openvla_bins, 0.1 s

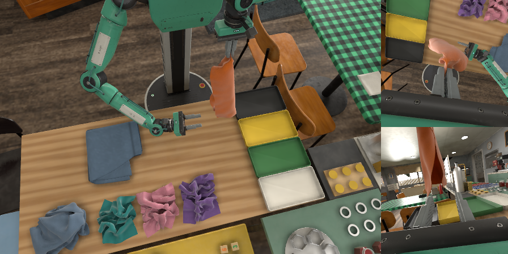R 39 -31 1243, 97 -16 -18, 7 91 -41, 40. L 135 -255 894, 1 55 83, -97 20 -13, 3. Base. Camera 1293, 3 -41 -91

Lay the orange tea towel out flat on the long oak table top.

136 126 127 128 128 128 92 128 128 128 128 128 128 8 128 128 128
